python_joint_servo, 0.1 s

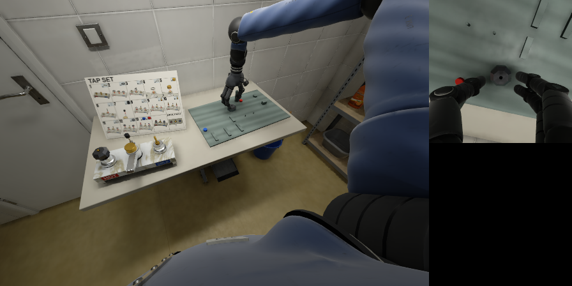R joints 116 40 -129 92 -68 20 27, 833 -344 71, -1 2 -100, -38 92 2, 59, tips 0 -42 176, 15 40 178, -15 40 178. Torso joints 579. Base. Camera 131 -27 591, 62 -18 -77, -28 -96 0
arm.servo_j([2.033, 0.692, -2.244, 1.613, -1.181, 0.349, 0.474])
arm.gripper.move(0.059)
arm.move_thumb(0.000, -0.042, 0.176)
arm.move_index(0.015, 0.040, 0.178)
arm.move_middle(-0.015, 0.040, 0.178)
torso.move(0.579)
base.move(0.000, 0.000, 0.000)

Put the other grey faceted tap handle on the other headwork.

arm.servo_j([1.996, 0.701, -2.228, 1.614, -1.173, 0.316, 0.475])
arm.gripper.move(0.060)
arm.move_thumb(0.000, -0.041, 0.176)
